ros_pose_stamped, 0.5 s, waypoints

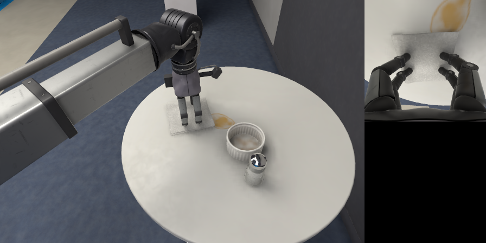R 592 615 16, 0 0 -100, 15 -99 0, 59, tips 18 -37 146, 18 38 146, -18 38 146, -18 -38 147. Camera 629 147 492, -9 67 -74, 99 2 -10
pose: {position: {x: 0.5922, y: 0.6147, z: 0.0164}, orientation: {x: -0.997, y: -0.077, z: 0.002, w: 0.001}}
gripper: {position: 0.0591}
thumb: {thumb_x: 0.0184, thumb_y: -0.0375, thumb_z: 0.1463}
index: {index_x: 0.0184, index_y: 0.0376, index_z: 0.1465}
middle: {middle_x: -0.0184, middle_y: 0.0377, middle_z: 0.1465}
ring: {ring_x: -0.0184, ring_y: -0.0377, ring_z: 0.1467}

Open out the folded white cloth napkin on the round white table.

pose: {position: {x: 0.5965, y: 0.6100, z: 0.0165}, orientation: {x: -0.997, y: 0.079, z: 0.003, w: 0.000}}
gripper: {position: 0.0588}
thumb: {thumb_x: 0.0184, thumb_y: -0.0376, thumb_z: 0.1472}
index: {index_x: 0.0184, index_y: 0.0384, index_z: 0.1466}
middle: {middle_x: -0.0184, middle_y: 0.0384, middle_z: 0.1466}
ring: {ring_x: -0.0184, ring_y: -0.0374, ring_z: 0.1469}
